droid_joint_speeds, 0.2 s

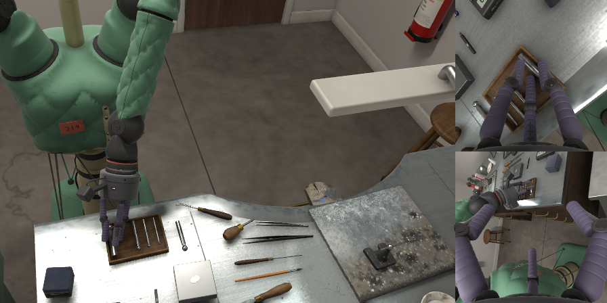R joints 37 -26 30 129 69 48 62, 390 -227 230, 65 58 -49, 50 -81 -29, 102. L joints -11 8 67 75 56 -10 101, 590 13 30, 59 -25 -77, -42 -91 -3, 23. Torso joints 280. Camera 1108 7 873, -61 29 -74, 31 95 11

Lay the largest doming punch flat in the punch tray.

[0.00, 0.00, 0.00, 0.00, 0.00, 0.00, 0.00, 0.00, 0.00, 0.00, 0.00, 0.00, 0.00, 0.00, 0.00, 0.67, 0.000]
